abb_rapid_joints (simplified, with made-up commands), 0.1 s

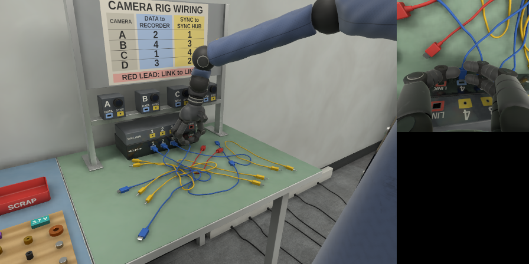R joints 96 28 -116 78 -57 9 51, 938 -163 835, 12 15 -98, -4 99 14, 7, tips 0 -17 159, 15 10 161, -15 16 161. Torso joints 703. Base. Camera 63 336 1296, 78 -50 -38, -53 -85 2
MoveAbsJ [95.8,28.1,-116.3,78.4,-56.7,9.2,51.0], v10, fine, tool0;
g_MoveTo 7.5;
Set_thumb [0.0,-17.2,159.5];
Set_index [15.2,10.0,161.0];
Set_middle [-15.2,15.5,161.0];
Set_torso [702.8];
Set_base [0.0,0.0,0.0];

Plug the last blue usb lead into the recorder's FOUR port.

MoveAbsJ [95.7,27.6,-116.4,77.3,-56.7,9.5,50.5], v50, fine, tool0;
g_MoveTo 0.0;
Set_thumb [0.0,-0.3,148.5];
Set_index [15.2,-4.0,152.0];
Set_middle [-15.2,0.5,153.0];
Set_base [0.1,0.0,0.0];
